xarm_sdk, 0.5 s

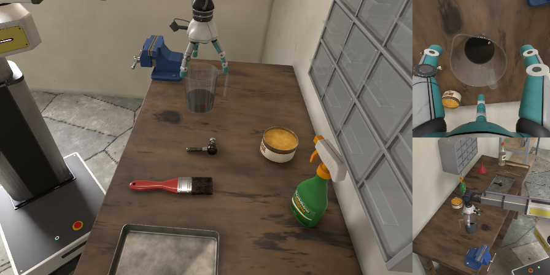R 464 588 166, 0 0 -100, -10 100 0, 142, tips 0 -82 147, 71 41 147, -71 41 147. Camera 1071 55 604, -53 50 -69, 66 75 4
arm.set_servo_cartesian([463.7, 587.8, 165.9, -179.9, 0.1, -174.5])
arm.set_gripper_position(850)
arm.move_thumb(0.0, -81.8, 146.7)
arm.move_index(70.7, 40.7, 146.7)
arm.move_middle(-70.7, 40.7, 146.7)

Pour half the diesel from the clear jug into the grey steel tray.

arm.set_servo_cartesian([463.6, 588.0, 126.7, -179.9, 0.1, -174.5])
